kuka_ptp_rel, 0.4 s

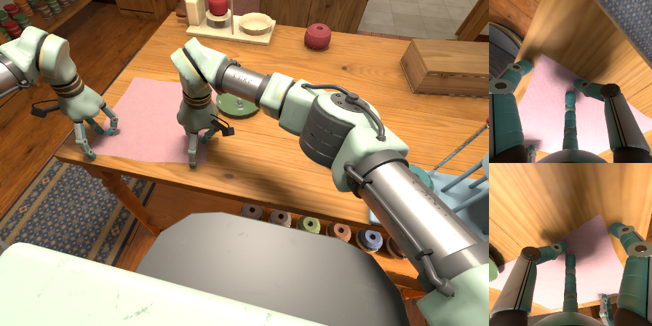R joints 76 -21 -84 53 -136 99 96, 474 236 816, 1 14 -99, -61 79 10, 52, tips 0 -14 146, 64 36 147, -13 8 147. L joints 56 72 -61 93 -133 105 53, 440 500 815, 1 0 -100, 38 92 0, 52, tips 0 14 146, 63 -36 147, -13 -8 146. Torso joints 310. Camera 93 19 1333, 55 13 -83, 23 -97 0

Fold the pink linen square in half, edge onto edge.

R: PTP_REL {A1 -0.01, A2 -0.10, A3 0.00, A4 -0.25, A5 0.04, A6 -0.03, A7 -0.13}
R: GRIP(52.8)
R: SET_index({index_x -2.2, index_y 1.9, index_z -0.1})
L: PTP_REL {A1 0.01, A2 -0.07, A3 0.00, A4 -0.16, A5 -0.01, A6 0.02, A7 -0.11}
L: GRIP(29.5)
L: SET_index({index_x -18.8, index_y 10.3, index_z 1.0})
